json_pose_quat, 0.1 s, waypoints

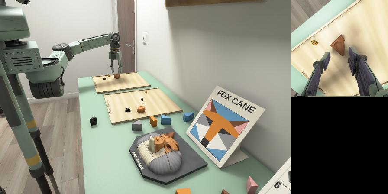R 707 364 922, 0 0 -100, 70 -71 0, 46. Base. Camera 216 -781 1311, 50 74 -45, 83 -55 2
{"arm": {"position": [0.707, 0.364, 0.922], "rotation": [0.000, -0.926, -0.379, -0.003], "gripper": 0.046}, "base": [0.000, 0.000, 0.000]}

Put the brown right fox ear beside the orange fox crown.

{"arm": {"position": [0.706, 0.363, 0.903]}, "base": [-0.001, -0.001, 0.000]}
